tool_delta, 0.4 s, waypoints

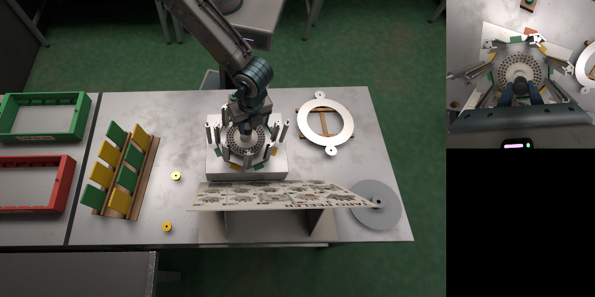R 55 686 395, 0 100 0, 93 0 37, 31. Base. Camera 848, -2 90 43, 100 3 0

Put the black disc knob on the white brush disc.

R500498504500500500469 B500500500
